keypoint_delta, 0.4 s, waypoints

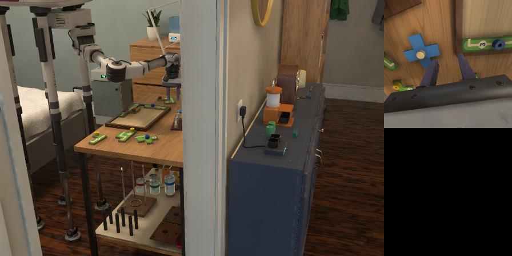R -114 761 2278, 0 100 0, -98 0 18, 42. Base. Camera 820, -1 38 92, 100 1 0

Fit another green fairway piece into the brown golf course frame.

R568499516489500475510500525
